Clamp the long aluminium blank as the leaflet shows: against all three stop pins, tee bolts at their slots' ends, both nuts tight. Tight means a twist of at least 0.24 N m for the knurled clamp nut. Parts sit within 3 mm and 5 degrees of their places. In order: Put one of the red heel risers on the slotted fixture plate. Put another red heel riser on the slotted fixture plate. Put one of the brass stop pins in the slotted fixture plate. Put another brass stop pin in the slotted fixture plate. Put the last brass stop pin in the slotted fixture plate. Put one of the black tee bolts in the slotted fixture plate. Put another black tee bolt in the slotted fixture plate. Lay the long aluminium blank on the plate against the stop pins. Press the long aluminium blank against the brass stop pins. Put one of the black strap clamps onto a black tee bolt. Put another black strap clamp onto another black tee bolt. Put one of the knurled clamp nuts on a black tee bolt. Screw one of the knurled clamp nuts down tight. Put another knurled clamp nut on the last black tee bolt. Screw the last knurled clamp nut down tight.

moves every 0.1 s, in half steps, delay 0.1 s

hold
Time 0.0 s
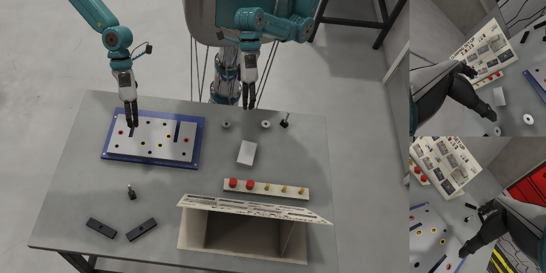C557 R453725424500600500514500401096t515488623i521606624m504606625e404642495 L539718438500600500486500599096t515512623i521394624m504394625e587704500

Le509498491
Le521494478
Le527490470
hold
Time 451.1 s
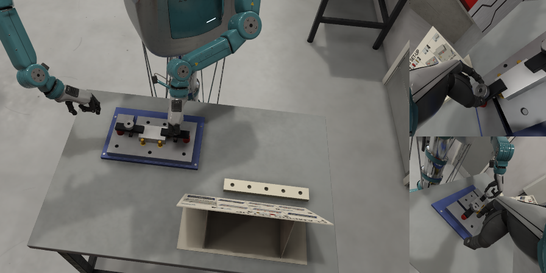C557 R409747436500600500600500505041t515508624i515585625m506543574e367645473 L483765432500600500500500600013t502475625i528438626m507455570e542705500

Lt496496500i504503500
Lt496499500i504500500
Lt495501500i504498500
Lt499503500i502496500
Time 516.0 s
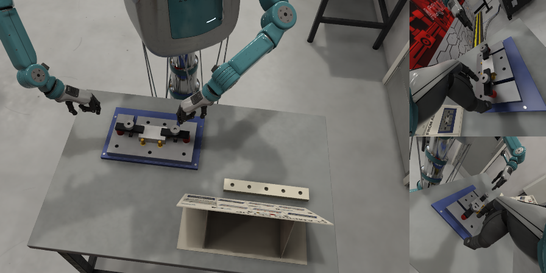C557 R409747436500600500600500505041t515508624i515585625m506543574e367644473 L503754438500600499593500537041t515492624i515414625m506456574e575692497

L581492524502476501500
L581492524500478500500
L581492524500478500500
L581492524501478498500
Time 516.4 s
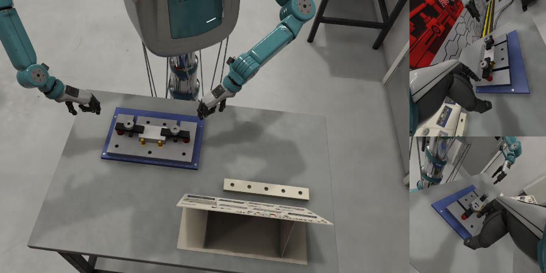C557 R409747436500600500600500505041t515508624i515585625m506543574e367644473 L520752443500600499586500552042t515492624i515414625m506456574e590691508

L580492525503478500500
L580492525502478501500
L580492525500476500500e552484554
L577492526500478500500
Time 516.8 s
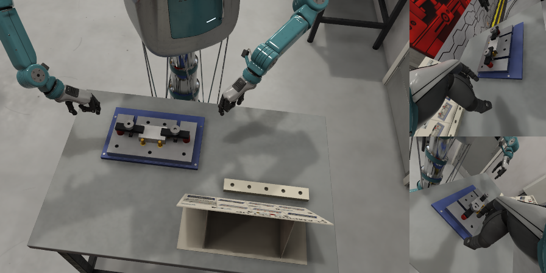C557 R409747436500600500600500505041t515508624i515585625m506543574e367645473 L539750449500600500574500567042t515492624i515414625m506456574e602689519

L573490525500480500500
L565490519500482500500
L556492515501484498500
L543496511501488498500
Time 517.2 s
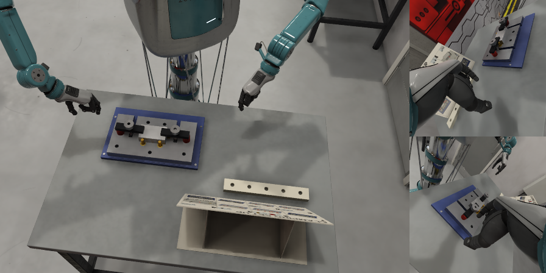C557 R409747436500600500600500505041t515508624i515585625m506543574e367645473 L552748453500600499565500576042t515492624i515414625m506456574e609686529

L531496508500492500500
L519498504500494500500
hold
L502500501
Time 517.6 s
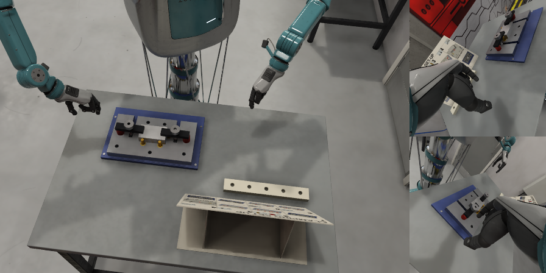C557 R409747436500600500600500505041t515508624i515585625m506543574e367645473 L558747454500600500561500580042t515492624i515414625m506456574e610685533

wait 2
Rt500499500i500501500m500500501
Rt500495501i501506501m500501512
Rt500488501i503511501m499509532
Rt500483499i505516499m498538546
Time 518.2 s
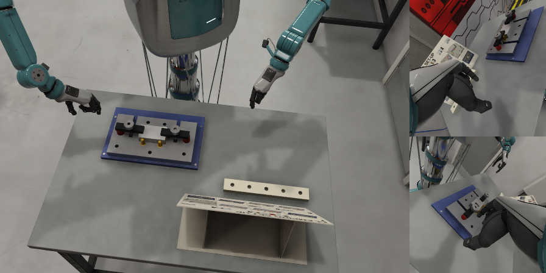C557 R409747436500600500600500505050t515502625i516592626m506544590e367645473 L558747455501600500561500580042t515492624i515414625m506456574e610685533

Rt500485498i505511499m499559536
Ri503509498m499551516
Ri501504499m500525501
Rm500509499
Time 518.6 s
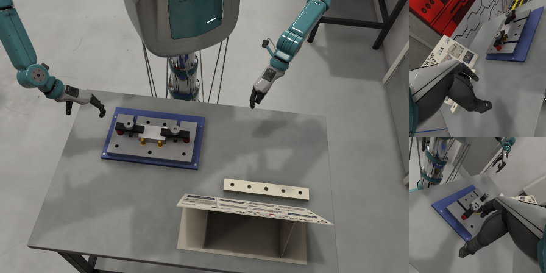C557 R409747436500600500600500505096t515488623i521606624m504603625e367645473 L558747454501600500561500580042t515492624i515414625m506456574e610685533

hold
hold
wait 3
R510502500500502500500t500501501i500499501m500499500
R524504500500504500500t500502501i500498501m500498500
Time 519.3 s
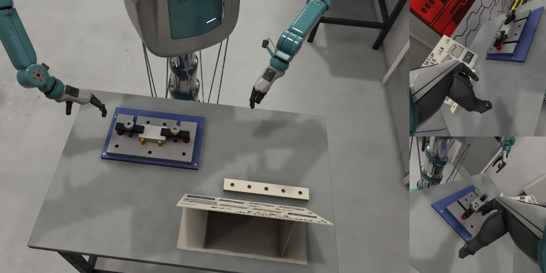C557 R409747436500600500600500504096t515488623i521606624m504606625e367645473 L558747454501600500561500580042t515492624i515414625m506456574e610685533

R540504499500506500500
R553504498500508500500t500503501i500498501m500498500
R564506499500510500500t500504501i500498501
R573510498500512500500t500509502i500494501m500497500
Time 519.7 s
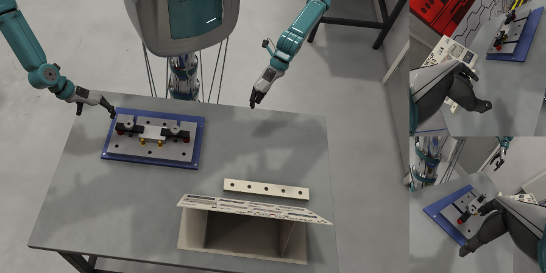C557 R420748436500600500600500499096t515492624i521603625m504603625e368647471 L558747454501600500561500580042t515492624i515414625m506456574e610685533

R580510498500514500500t500502500i500498500m500499500
R581510497500514500500t500506501i500498500m500497500
R581508497500514500500t500499499i500506498
R583508498500514500500t500501499i500504498m500495500
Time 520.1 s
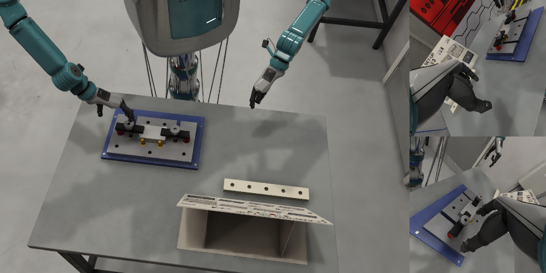C557 R437750436499600501599501489085t515498625i521595627m504600625e371654465 L558747454501600500561500580042t515492624i515414625m506456574e610685533

R583508498500514500500t500500499m500496500
R582508495500514500500t500503500i501500498m500495500
R581508494498514499500i501503499m500499500
R580510495498514499500t500510501i500501500m500497500
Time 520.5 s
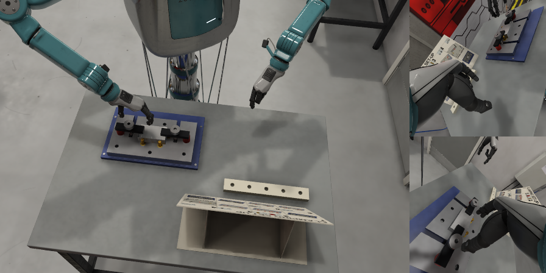C557 R454752435500600501598501479082t515499624i521596626m504595625e375665460 L558747454501600500561500580042t515492624i515414625m506456574e610685533

R580510495500514500500t500503500i500500499m500496500
R582508495500514500500t500503500i500494499m500495500
R582508495498516499500t500498499i500494499m500499500
R577510496498514499500t500506500i500501500m500498500
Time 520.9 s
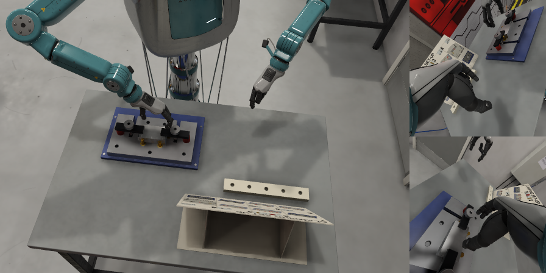C557 R472754434500600501595500469073t515504625i521592626m504591625e383680456 L558747454501600500561500580042t515492624i515414625m506456574e610685533

R567518499500512500500t500501500i500499500m500498500
R556530501500510500500t500505500i500495500m500495500
R533538502i500490500m500495500
R513542499t500504500i500497500m500495500
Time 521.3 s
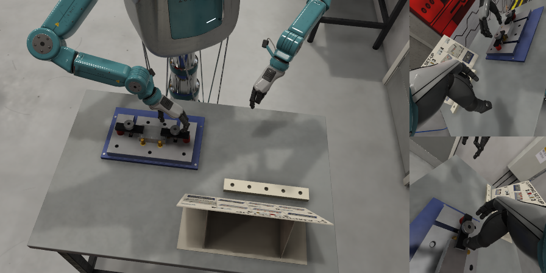C557 R484761434500600501593500463062t516509624i521586626m504586625e392692454 L558747454501600500561500580042t515492624i515414625m506456574e610685533

R501538498i500497500m500496500
R498528499t500502500i500499500m500499500
R500516500t500510500i500494500m500497500
Rt500501500i500497500m500499500 L500500500
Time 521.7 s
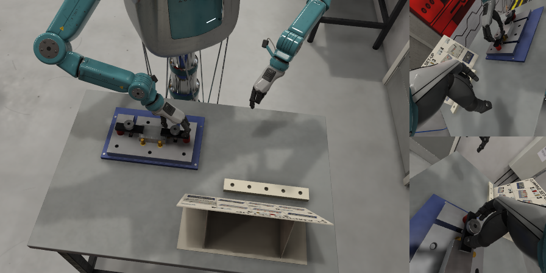C557 R484766434500600501593500463056t516513625i521584626m504584625e394695455 L558747454501600500561500580042t515492624i515414625m506456574e610685533

Rt500505500i500497500m500497500
Rt499496500i500501500m500501500
Rt500501500i500498500m500497500
Rt500503500i500496500m500495500
R502500501
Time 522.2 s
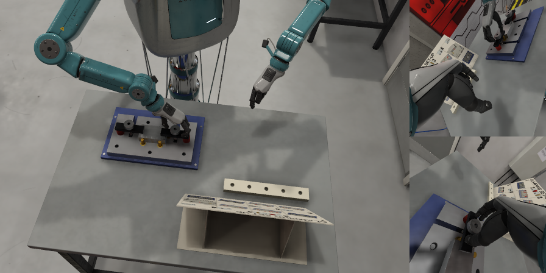C557 R484766434500600501593500463052t515514625i521581626m504581625e394695455 L558747454501600500561500580042t515492624i515414625m506456574e610685533

Rt500501500i500499500m500499500
Rt500507499i500495499m500498499
Rt500501500i500498500m500499500
Rt500505499i500496499m500497499
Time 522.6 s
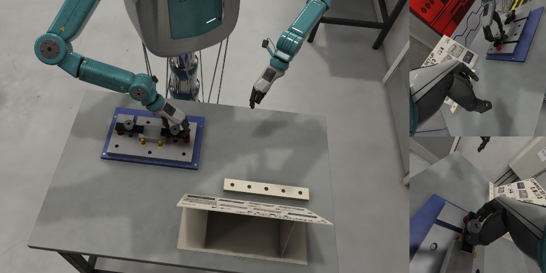C557 R484766434500600501593500463041t515520624i521576625m504576625e394695456 L558747454501600500561500580042t515492624i515414625m506456574e610685533

Rt500501500i500498500m500499500
Rt500504500i500495500m500496500
Rm500496501
Rt500503500i500496500
Rt500499500i500495500m500495500
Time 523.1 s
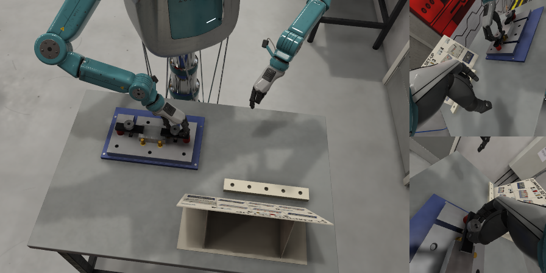C557 R484766434500600501593500463033t516523624i521571625m504572625e394695456 L558747454501600500561500580042t515492624i515414625m506456574e610685533

Ri500495500m500495500
Ri500501500m500495500
Rt500503500i500497500m500499500
Rt501515497i500490497m500496498
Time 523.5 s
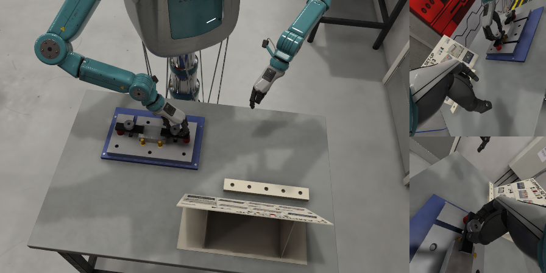C557 R484766434500600501593500463032t515522624i521569626m504568626e394695455 L558747454501600500561500580042t515492624i515414625m506456574e610685533

Rt502523494i500484496m500493497
Rt501521494
Rt501521494i499485495m500492497
Rt501522494i498484495
hold
R500498500500502500500t502523493i499484495m501492497
R498498499500504500500t502524493
R500498500500508500500t502525492i499483494m501491497
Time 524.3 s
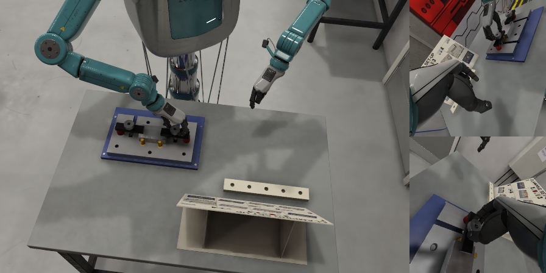C557 R484766434500600501592500462027t515525624i521567625m504568625e394695456 L558747454501600500561500580042t515492624i515414625m506456574e610685533

R500498500500510500500t503526491i499482494
R500498500500510500500t503528491i499481494m500490497
R500500500500510500500t504530490i499480493m500489496
R501500498500510500500
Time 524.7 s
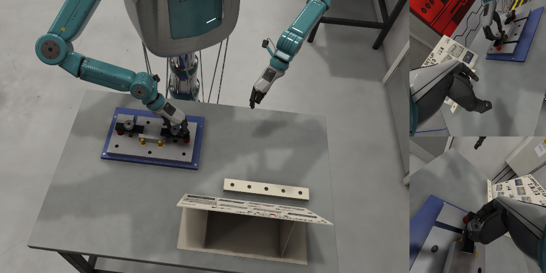C557 R484766434500600501589500455027t513525624i522566625m504568625e394697457 L558747454501600500561500580042t515492624i515414625m506456574e610685533

R500500497499510502500
R500500497499510502500t506530489
R501500498500510500500
R501500498498510499500
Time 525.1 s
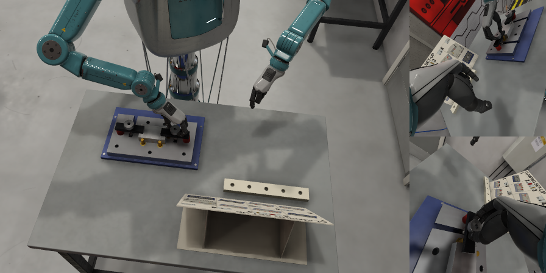C557 R484766434500600501587501450027t512525624i522566625m504568625e394698459 L558747455501600500561500580042t515492624i515414625m506456574e610685533

R501500498498510499500
R501500498500510500500t509530489
R500500497500508500500
R500498497500506500500e501498498
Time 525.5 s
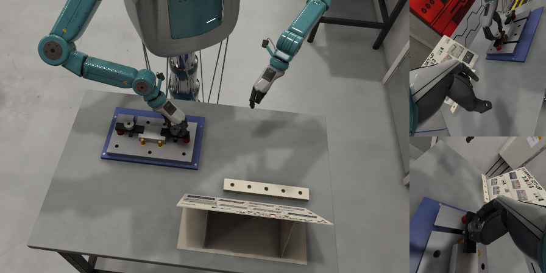C557 R484766434500600500583500445027t511525624i522566625m504568625e394700460 L558747455501600500561500580042t515492624i515414625m506456574e610685533

Rt511530489
R500500497500504500500
R500500497500506500500
Rt512531489
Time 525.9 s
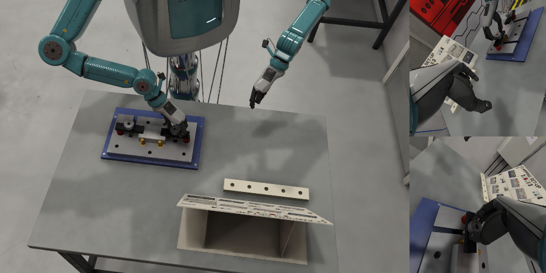C557 R484766434500600501582500443027t511525624i522566625m504568625e395699460 L558747455501600500561500580042t515492624i515414625m506456574e610684533

R500498497500506500500
hold
R500500497500506500500
Rt514531489
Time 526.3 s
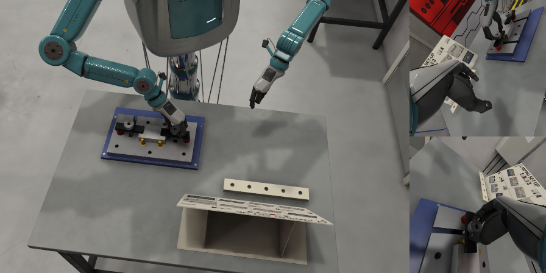C557 R484766434500600501581500441027t511525624i522566625m504568625e395700460 L558747455501600500561500580042t515492624i515414625m506456574e610684533

R500500497499506502500
R500500497499506502500
R500500497500506500500
R500500497500506500500
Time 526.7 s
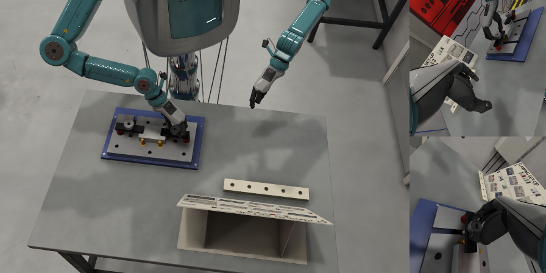C557 R484766434500600500580500440027t511525624i523566625m504568625e395700461 L558747455501600500561500580042t515492624i515414625m506456574e610684533

R500500500500500500500t515531488i497480493
hold
hold
Rt507529489i499481493
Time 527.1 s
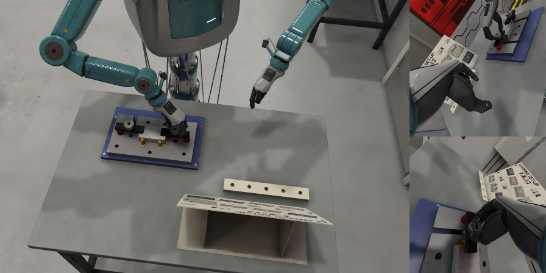C557 R485766434500600501580500440024t522527623i521565625m504567625e395700460 L558747454501600500561500580042t515492624i515414625m506456574e610684533

Rt501526491
Rt493517494m501489496
Rt489511497i499482494m501489497
Rt489510497
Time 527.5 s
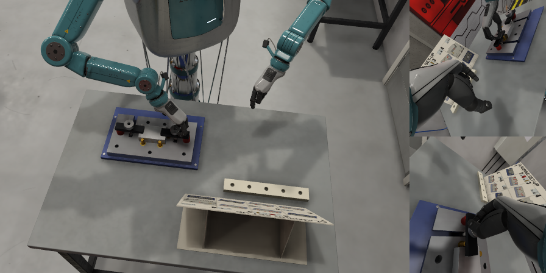C557 R486766434501600501580500440002t529545618i520560624m504564625e395701461 L558747454500600500561500580042t515492624i515414625m506456574e610684533

hold
Rt490511495i500483493m501489496
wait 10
R497500500500500500500
hold
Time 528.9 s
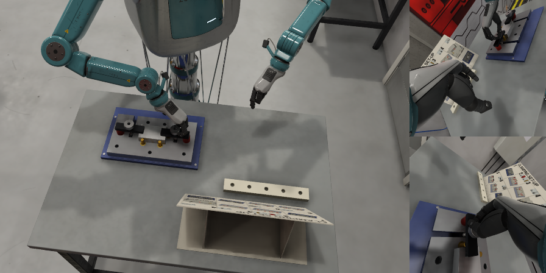C557 R487766435502600501580499439000t527547619i520556623m504563625e396701461 L558747454501600500561500580042t515492624i515414625m506456574e610684533

Rt491513494i499482493m501486495
hold
hold
Rt494509496i501485494
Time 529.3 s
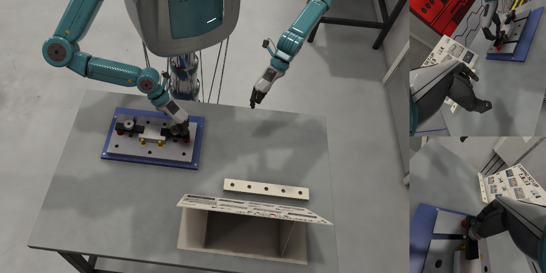C557 R487766434502600501580499440000t524550617i518554623m504560625e396702461 L558747454500600500561500580042t515492624i515414625m506456574e610684533

Rt494510496i502485494m500489496
Ri502484493m500488495
Rt495506497i501489495m501491496
Rt491487504i499504500m501505499
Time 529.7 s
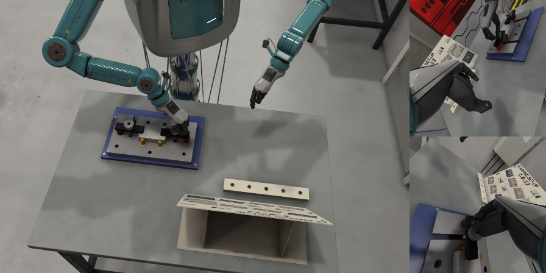C557 R487766434502600500580499440000t526550618i523553624m504560625e396701460 L558747454500600500561500580042t515492624i515414625m506456574e610684533

Rt489466506i498524502m500515500
Rt490463506i500529502m500519500
Rt488456505i499525501m500519501
Rt486456502m500512500
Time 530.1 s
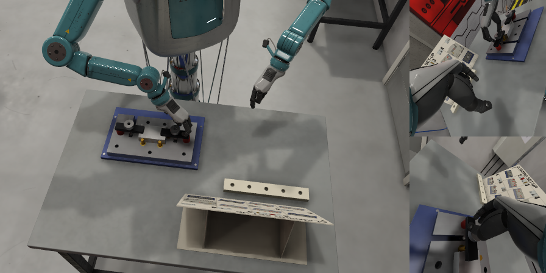C557 R486766435501600500579500439045t520520624i522581626m504579626e396701461 L558747455501600500561500580042t515492624i515414625m506456574e610684533

Rt492477498
Rt499498500
Rt502508501
hold
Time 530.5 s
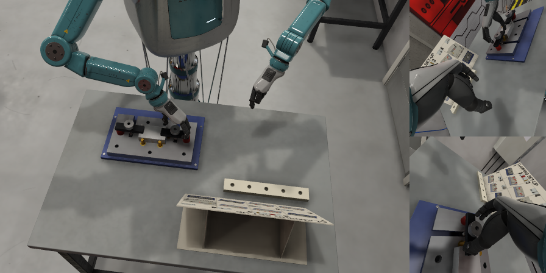C557 R486766434501600500579500439067t513503624i521585626m504585625e395701461 L558747455501600500561500580042t515492624i515414625m506456574e610684533

hold
hold
hold
R497488500499500502500i500501500m500501500
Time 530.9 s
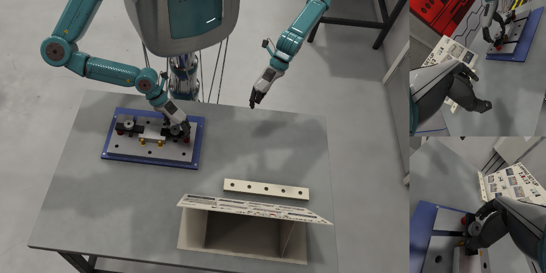C557 R485766434501600501580500439063t514507624i521585626m504585625e395701461 L558747454501600500561500580042t515492624i515414625m506456574e610684533

R491474499t501498501i500503500m500503500
R494458498t501497501i500503500m500503500
R494446501t500498500
R473446503502496501500t500497500i500503500m500503500
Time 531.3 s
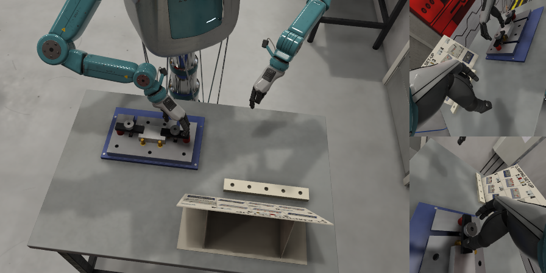C557 R484756434500600500580500440068t515505625i521588626m504589625e393698459 L558747454501600500561500580042t515492624i515414625m506456574e610684533

R446454503502494501500t500497500i500503500m500504500
R425468505500494500500m500503500
R415482508500492500500t500498500i500502500m500502500
R413488509500492500500
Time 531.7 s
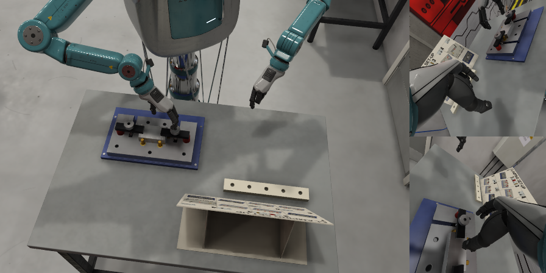C557 R470750435500600500582500443075t515502625i521591626m504592625e381682460 L558747454501600500561500580042t515492624i515414625m506456574e610684533

R411490508502492501500i500502500m500501500
R412490506502490501500
R410488505500490500500t500499500m500501500
R410490505500492500500m500501500
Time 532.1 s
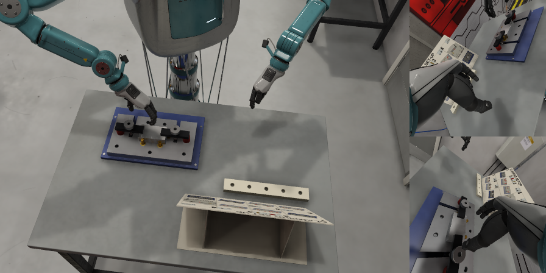C557 R451748437500600500586500449077t515501625i521593626m504593625e372659463 L558747454501600500561500580042t515492624i515414625m506456574e610684533

R410494505502492501500t500498500i500501500m500502500
R410496505502492501500t500499500m500501500
R409494506500492500500t500499500i500501500m500501500
R408492508500492500500
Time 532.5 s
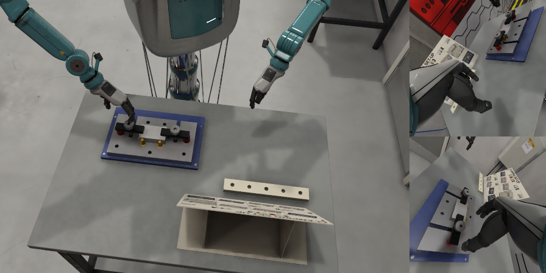C557 R430746438500600500589500455080t515499625i521594626m504594625e370642467 L558747454501600500561500580042t515492624i515414625m506456574e610684533

R411492508502492501500t500499500i500501500m500501500
R417492507500492503500m500501500
R423492504500492503500i500501500m500501500
R434492502500494500500
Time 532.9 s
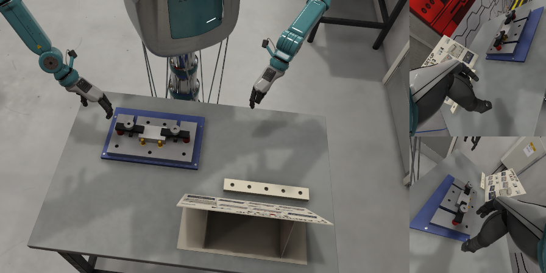C557 R412744439499600500592501460082t515498625i521595626m504595625e369635473 L558747454501600500561500580042t515492624i515414625m506456574e610684533

R445494505500494500500
R459496503
R472498502
R487500501502498501500
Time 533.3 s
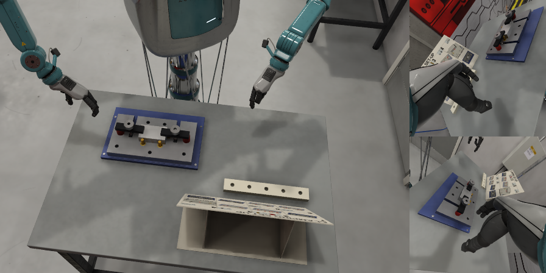C557 R405744439499600500593501462082t515498625i521595626m504595625e369632475 L558747455501600500561500580042t515492624i515414625m506456574e610684533

hold
R500500500500500500500
R500500500
hold
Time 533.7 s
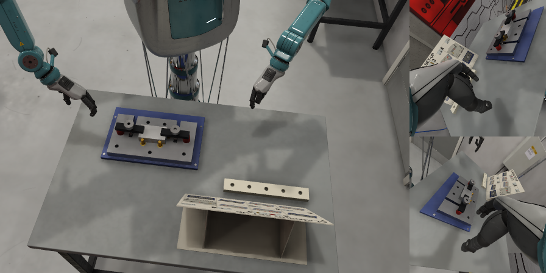C557 R404744439499600500593501463082t515498625i521595626m504595625e369632475 L558747454501600500561500580042t515492624i515414625m506456574e610684533

hold
hold
hold
hold
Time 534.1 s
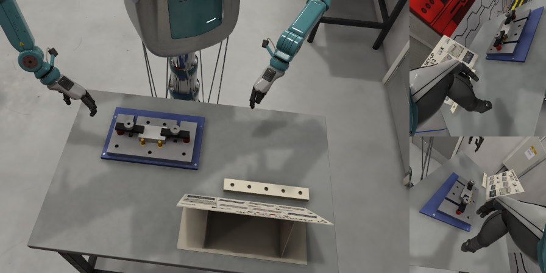C557 R405744439499600500593501463082t515498625i521595626m504595625e369632475 L558747454501600500561500580042t515492624i515414625m506456574e610684533

hold
hold
hold
hold
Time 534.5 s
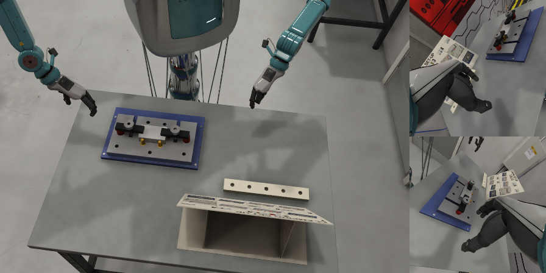C557 R405744439499600500593501463082t515498625i521595626m504595625e369632475 L558747454501600500561500580042t515492624i515414625m506456574e610684533

done
